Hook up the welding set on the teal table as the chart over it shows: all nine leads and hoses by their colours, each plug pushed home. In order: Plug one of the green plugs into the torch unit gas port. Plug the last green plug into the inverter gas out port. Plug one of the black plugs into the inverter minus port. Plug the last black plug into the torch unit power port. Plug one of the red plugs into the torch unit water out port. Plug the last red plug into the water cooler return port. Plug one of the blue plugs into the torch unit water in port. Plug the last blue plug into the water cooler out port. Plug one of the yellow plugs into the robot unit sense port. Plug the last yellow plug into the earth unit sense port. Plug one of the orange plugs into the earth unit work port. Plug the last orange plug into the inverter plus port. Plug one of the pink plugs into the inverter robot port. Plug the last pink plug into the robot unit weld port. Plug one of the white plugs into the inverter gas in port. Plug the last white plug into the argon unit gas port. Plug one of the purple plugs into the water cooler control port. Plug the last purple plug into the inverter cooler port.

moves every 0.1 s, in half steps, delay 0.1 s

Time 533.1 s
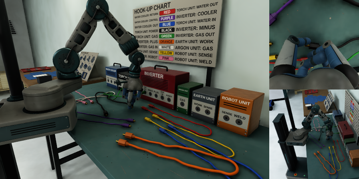C516 R495587480486599503523500597032t500473658i487500626m500524660r524500596e461466465

R500494500500548500500
R501492498500552500500
R501492498500556500500
R498490499500558500500
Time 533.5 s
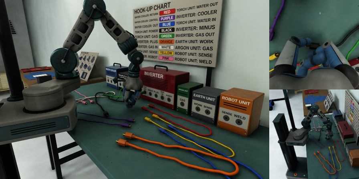C516 R495585480489599508560500580032t500475660i487500626m500526661r524500596e457465463

R498492499500562500500
R500492500500564500500
R500490500500564500500
R498490499500564500500
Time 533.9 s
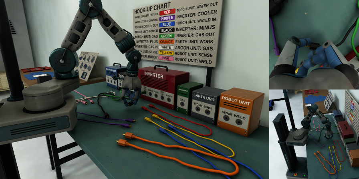C516 R495584480493599511586500551032t500475660i487500626m500526661r524500596e455464462

R497490501500564500500
R497492501500564500500
R499492502500564500500
R500490500499566502500
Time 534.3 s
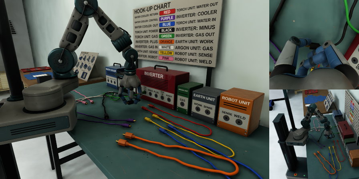C516 R494582480499599513600500507032t500475660i487500626m500526661r524500596e451462461

R498490499499566502500
R497490501499566502500
R498490503500564500500
R498492503499564502500
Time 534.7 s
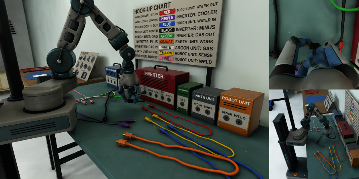C516 R494580481504599512590501456032t500475660i487500626m500526661r524500596e445461462

R497492501499564502500
R496492503499564502500
R496490503499566502500
R498490503499566502500
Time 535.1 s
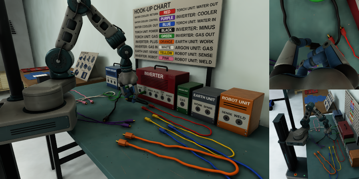C516 R493578481507599508560502420032t500475660i487500626m500526661r524500596e442460463

R498492503499564502500
R496492503499564502500
R497492505499564502500e485504510
R497492505499564502500e483508511
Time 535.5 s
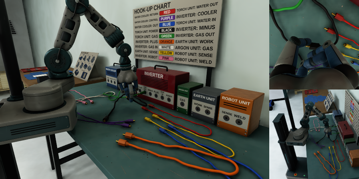C516 R493576481509600504523502403032t500475660i487500626m500526661r524500596e440460464

R495492504499564502500e491502509
R496492503500564500500e492502507
R498494503502562501500
R495494504501560503500
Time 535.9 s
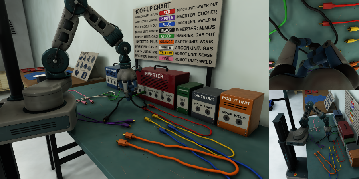C516 R492575482509600500478502403032t500475660i487500626m500526661r524500596e437460466

R495494504501556503500
R496496503499552502500
R496496503499548502500
R495498504501544503500
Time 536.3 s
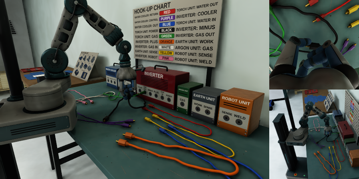C516 R491574483507600497442502419032t500475660i487500626m500526661r524500596e436461467

R496500503502536501500
R496506503500528500500
R495510502500518500500
R497506501500508500500
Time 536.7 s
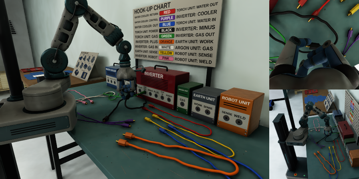C516 R490575484505600496424501435032t500475660i487500626m500526661r524500596e437461467

hold
R500498500
hold
R500500500
R491502495
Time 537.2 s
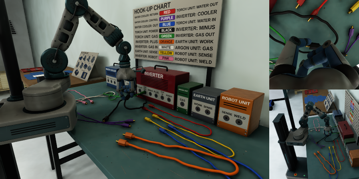C516 R490575484505600496423502437032t500475660i487500626m500526661r524500596e437461468

R483504490
R483504489500488500500
R493504492500472500500
R500504496499462502500
